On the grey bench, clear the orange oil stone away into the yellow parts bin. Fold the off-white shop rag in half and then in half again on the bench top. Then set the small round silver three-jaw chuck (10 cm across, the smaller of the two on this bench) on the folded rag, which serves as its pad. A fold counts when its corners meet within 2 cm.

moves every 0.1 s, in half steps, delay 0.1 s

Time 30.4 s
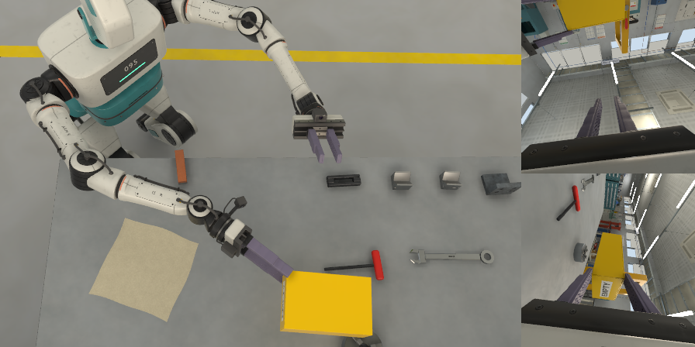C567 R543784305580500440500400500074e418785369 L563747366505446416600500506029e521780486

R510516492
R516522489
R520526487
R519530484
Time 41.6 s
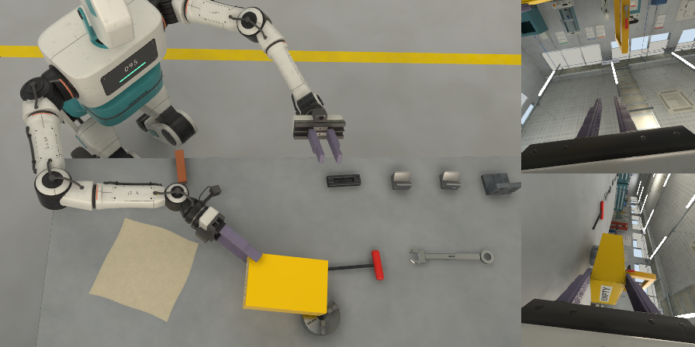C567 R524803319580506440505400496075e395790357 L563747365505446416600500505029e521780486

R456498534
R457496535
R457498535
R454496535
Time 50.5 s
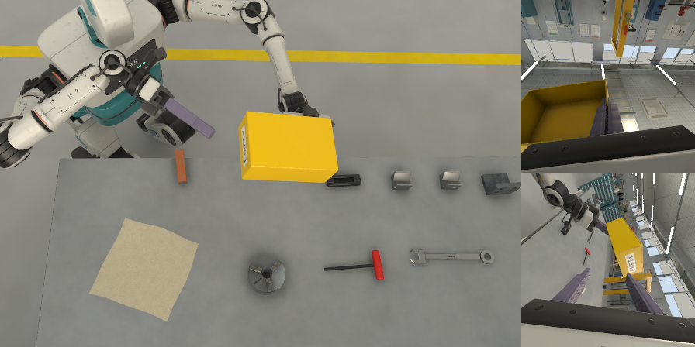C567 R494749379583524450499410456084e381754370 L561747366520448417597525508002e524778493

R470514484533514500500 L485502505496498537500
R473516483533516500497 L486504503496498537500
R474516481532518498500 L486506503497498538500e491474506
R474516481532518498497 L486508503497498538500
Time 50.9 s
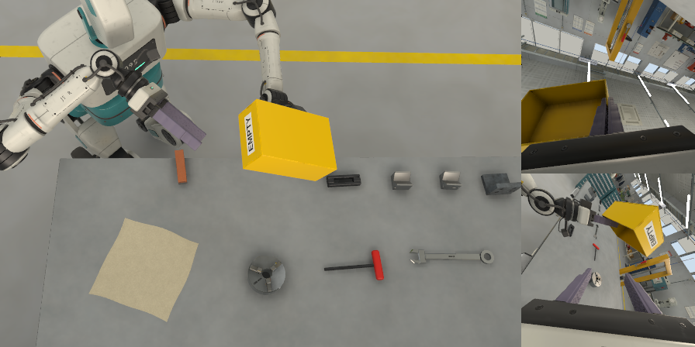C567 R488753375578536449492425434078e378755369 L557748367536454419585552508002e524776496

R473518483533518500500 L483508504497498538500
R476520482533520500497 L483510504496498537500
R477520481532520498500e493498500 L483512504496496537500
R477520481530522497497 L486516503496496537500
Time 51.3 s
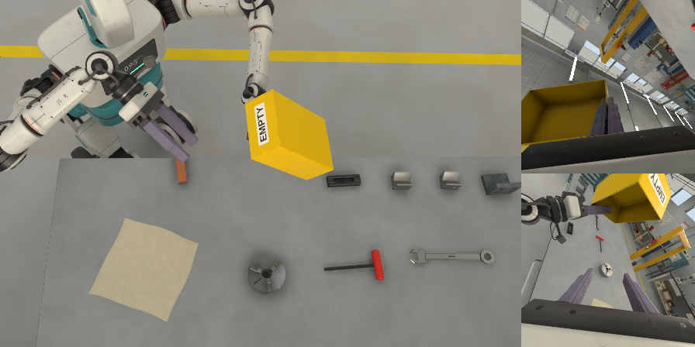C567 R482757372571549449481444420072e378756369 L553750368549464421567574507002e522771497

R475520480529524499500 L483516504496496537500
R478522479528524501497 L485514505496498537500
R478522479526526500500 L483516504496498537500e489484495
R478524479526526500496 L483518504494496536500e488484493
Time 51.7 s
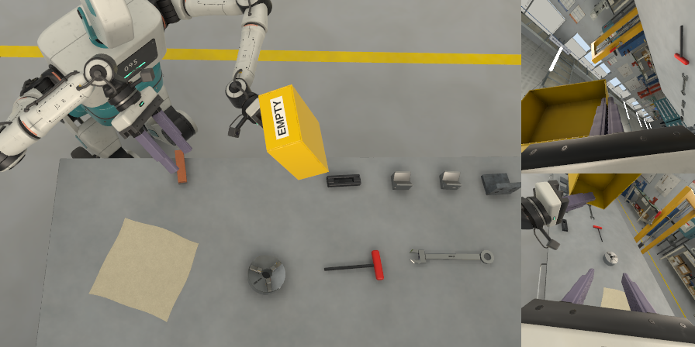C567 R477761367562559449465463414066e377756369 L550754369560477423543590506002e520768496

R478524479527526498500 L481520504494496536500
R479524477527526498500 L481522504494498536500
R480524478523528500500 L479524503494498536500
R482526477522530499494 L479524503494496536500
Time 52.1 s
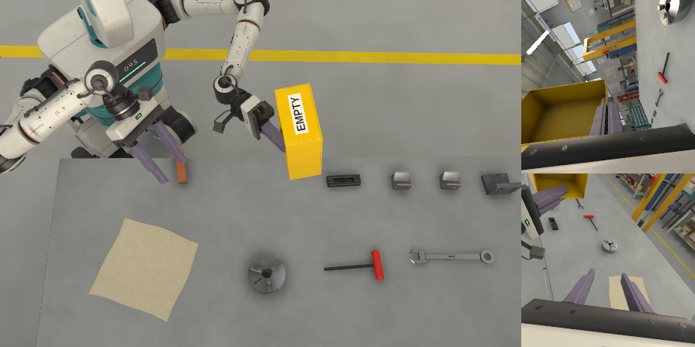C567 R472767361551570450445482418062e378757368 L545759370567494426512599502002e518766493

R482528477522530499500 L481524504494496536500
R481528474521532501497 L481526504494498536500
R483528475519532500500 L481526504492498535500
R484528476519532500497e504500500 L479526503492496535500e494500494
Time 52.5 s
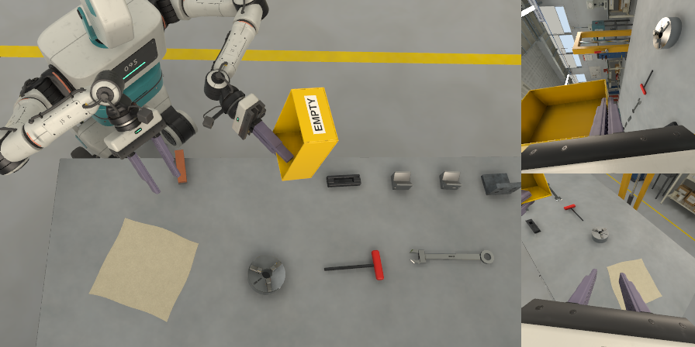C567 R468773356541577451429493430053e379757368 L541764371568508427486599498002e518766492

R483528475519532500500 L477528502494496536500
R484528476518532502500 L479528503492498535500
R485532472516534501500 L479534503492498535500
R486532470512536500500 L478536505492496535500
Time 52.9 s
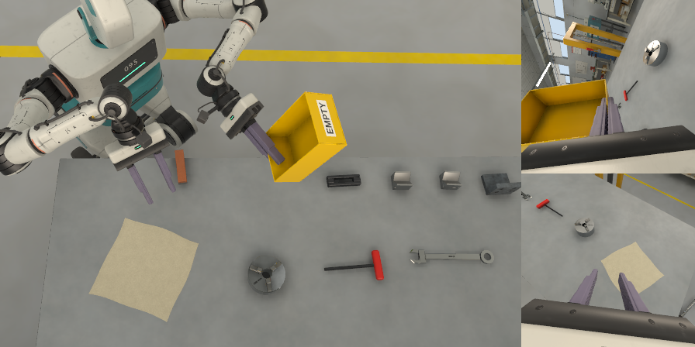C567 R464780350527585454412503453050e381759367 L536772372565524428456589491002e518768490

R485532472509536501500e511500502 L475532503492496535500
R488534474511534502500e507490507 L477534502492498535500
R489532472511536502500e510492506 L477534502492498535500
R489532472511536502500e515502502 L476534504491496534500
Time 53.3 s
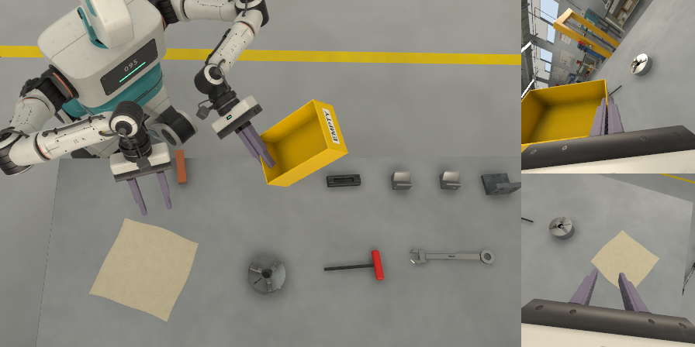C567 R462787344515588456403505475050e383758368 L531779373559536428436575485002e519770490

R489534472509536501500 L476534504491496534500
R490536470506536501500e518504502 L475536503491498537500
R491538469503536502500e519496507 L475538503489498536500
R491536469502536504500e522500507 L475540503491498534500
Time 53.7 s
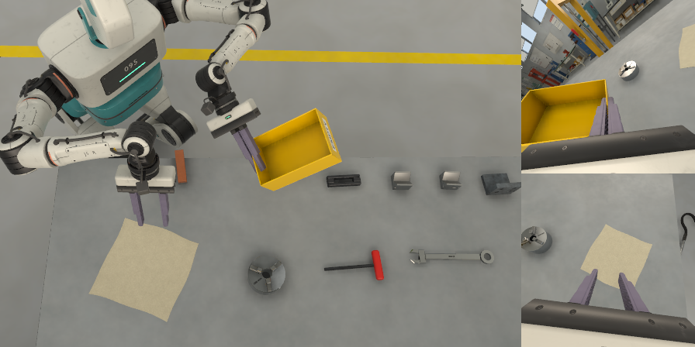C567 R460795338502591459400504504050e387759368 L526787373549546426418553478002e521774490

R491536469501538503500 L475542503491498534500
R493538470501536503500 L473540502491496534500
R493538470501536503500 L475542503491496534500e513528510
R494532472501532503500 L475540503489498536500e513528513
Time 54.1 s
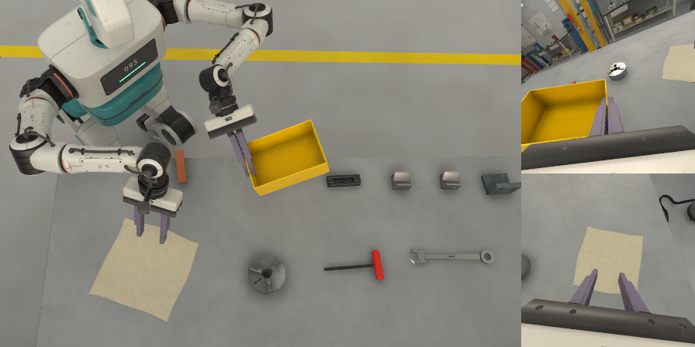C567 R458803331489591461405502532050e393760369 L520796374538552423408527473002e524781491

R496522481502522501500 L476540504489498536500
R496512491500512500500 L479544503492498528500
R499504497 L485552502495498516500
L493552500497498508500
